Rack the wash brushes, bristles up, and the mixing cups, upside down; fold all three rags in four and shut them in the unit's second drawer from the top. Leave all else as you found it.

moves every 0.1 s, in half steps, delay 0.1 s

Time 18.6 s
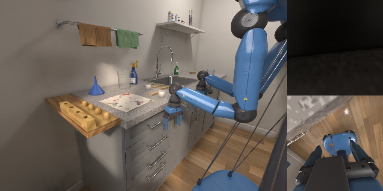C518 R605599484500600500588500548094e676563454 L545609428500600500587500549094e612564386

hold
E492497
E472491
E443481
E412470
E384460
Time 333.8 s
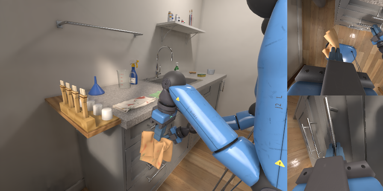C518 R531641437427562528452424544012e636565388 L516583361485598514567500575004e569564299

hold
R514504495
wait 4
R516504496
hold
hold
hold
R514504495
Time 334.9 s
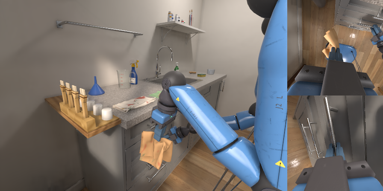C518 R531641437427562528452424544012e636565388 L516583361485598514567500575004e569564299

hold
hold
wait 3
R516504496
hold
R517504495
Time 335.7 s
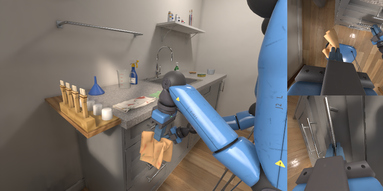C518 R531641437427562528452424544012e636565388 L516583361485598514567500575004e569564299

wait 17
R517504495
hold
hold
hold
hold
hold
hold
hold
R517504495
hold
R519504493
hold
hold
hold
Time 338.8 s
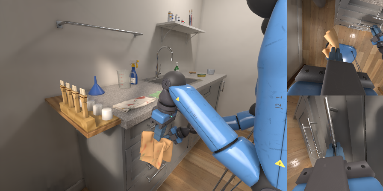C518 R532641437427562528452424544012e637565388 L516583361485598514567500575004e569564299

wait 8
R517504495
hold
hold
hold
hold
hold
hold
R516504496499500496500
hold
hold
hold
hold
hold
hold
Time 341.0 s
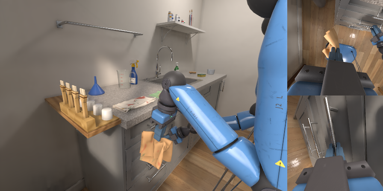C518 R532641437427562528452424544012e637565388 L516583361485598514567500575004e569564299

R518504496
hold
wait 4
R517504495
hold
hold
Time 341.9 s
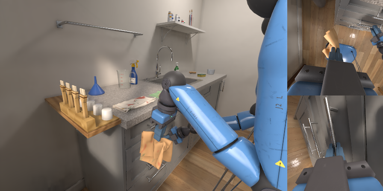C518 R532641436427562528452424544012e638565388 L516583361485598514567500575004e569564299

hold
hold
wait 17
R517504498
hold
hold
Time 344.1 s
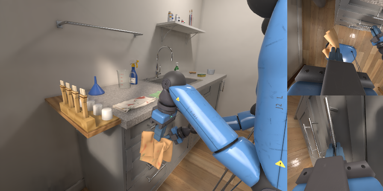C518 R533641436427562528452424544012e638565388 L516583361485598514567500575004e569564299

hold
hold
hold
R517504498
hold
hold
hold
hold
hold
R517506498
hold
hold
hold
R517506498499500496500
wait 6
R517506498
hold
hold
hold
hold
hold
R517506498
hold
R518506496
hold
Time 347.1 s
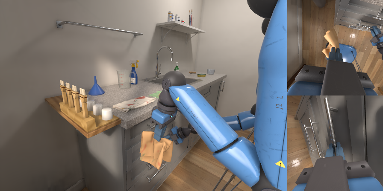C518 R533641436427563528452424544012e638565388 L516583361485598514567500575004e569564299

R518506496
hold
hold
hold
R517506498
hold
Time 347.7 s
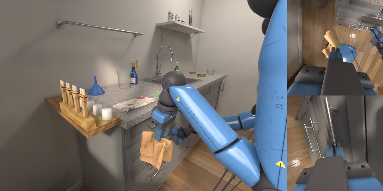C518 R533641435427563527452424544012e639565387 L516583361485598514567500575004e569564299

hold
hold
R514506498
hold
R516506499
hold
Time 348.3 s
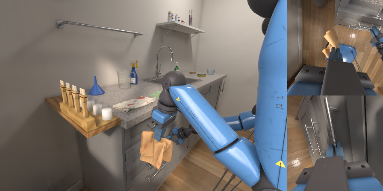C518 R534641435427563527452424544012e639565387 L516583361485598514567500575004e569564299

R516506499
hold
R514506498
R514506498499500496500
hold
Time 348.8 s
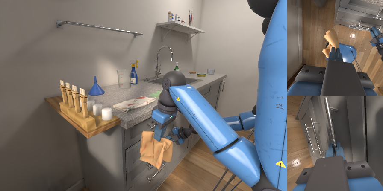C518 R534641435427563527452424544012e639565387 L516583361485598514567500575004e569564299

hold
hold
R513506499
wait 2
R513506499
hold
R514506500
hold
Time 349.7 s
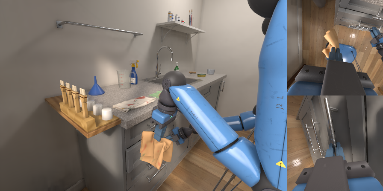C518 R535641434427563527451425544012e640565387 L516583361485598514567500575004e569564299

R514506500
hold
hold
R514506500
hold
hold
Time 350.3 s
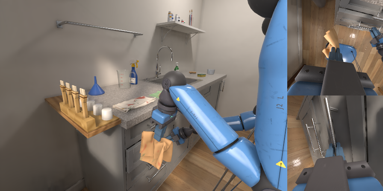C518 R535641434427563527451425544012e640565387 L516583361485598514567500575004e569564299

hold
R514506500
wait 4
R513508502
R513508499
hold
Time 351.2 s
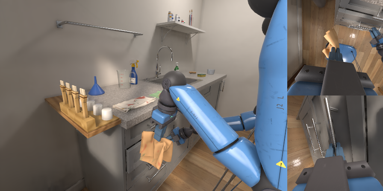C518 R535641434427563527451425544012e640565387 L516582361485598514567500575004e569564299

hold
hold
R514508500
hold
hold
hold
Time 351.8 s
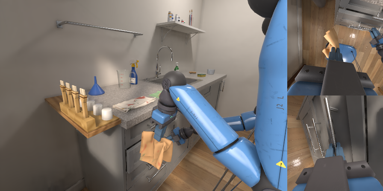C518 R535641433427563527451425544012e641565386 L516582361485598514567500575004e569564299

hold
R513506499
R513506499499500496500
R514506500
hold
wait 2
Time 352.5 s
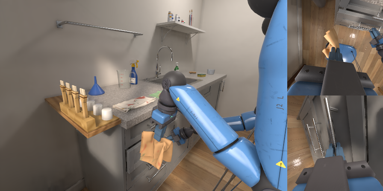C518 R536641433427563527451425545012e641565386 L516582361485598514567500575004e569564299

hold
R514506500
hold
R514506500
hold
R514506500
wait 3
R514506500
hold
R514508500
R514508500
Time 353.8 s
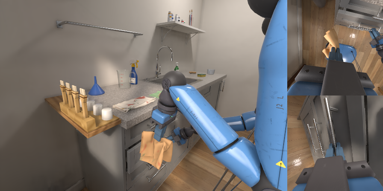C518 R536641433427563527451425545012e641565386 L516582361485598514567500575004e569564299

hold
R514508500
hold
R514508500
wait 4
R513508499
hold
hold
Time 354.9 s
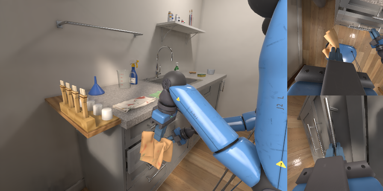C518 R537641432427563527451425545012e642565386 L516582361485598514567500575004e569564299

R513508499
hold
R513508499499500496500
hold
R513506499
hold
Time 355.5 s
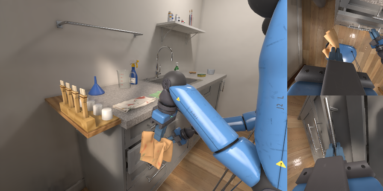C518 R537641432428564527451425545012e642564386 L516583361485598514567500575004e569564299

R513506499
hold
R513508499
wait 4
R513508499
hold
hold
hold
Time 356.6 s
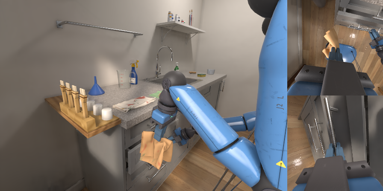C518 R538641432428564527451425545012e643564385 L516582361485598514567500575004e569564299

hold
hold
R513508499
hold
hold
hold
R513508499
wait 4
R513508499
R513508499499500496500
R514508500
hold
hold
R513508499
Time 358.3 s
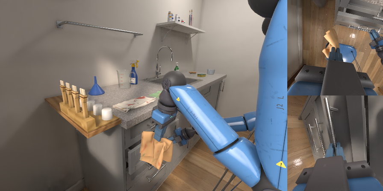C518 R538641431428564526451426545012e643564385 L516582361485598514567500575004e569564299

hold
R514508498
hold
hold
hold
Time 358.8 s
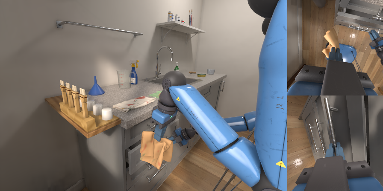C518 R538641431428564526451426545012e643564385 L516582361485598514567500575004e569564299

R513508499
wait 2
R513508499
hold
R514508498
hold
R514508500
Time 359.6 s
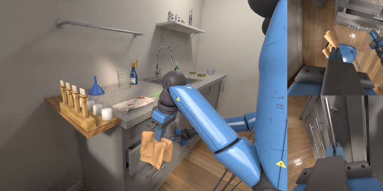C518 R539641431428564526451426545012e644564385 L516582361485598514567500575004e569564299

hold
hold
hold
R513508499
hold
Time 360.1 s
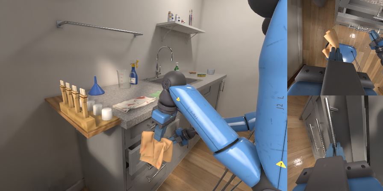C518 R539641431428564526451426545012e644564385 L516582361485598514567500575004e569564299

R513508499
R513508499
hold
R513508499
R513508499499502496500
hold
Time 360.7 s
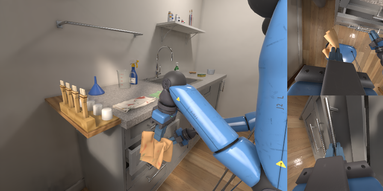C518 R539641430428564526451426545012e644564385 L516582361485598514567500575004e569564299

hold
R511508500
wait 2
R511508500
hold
R511508497
hold
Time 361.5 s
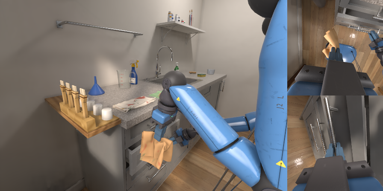C518 R539641430428564526450426545012e645564385 L516582361485598514567500575004e569564299

R511508497499500496500
hold
hold
hold
hold
R511508497
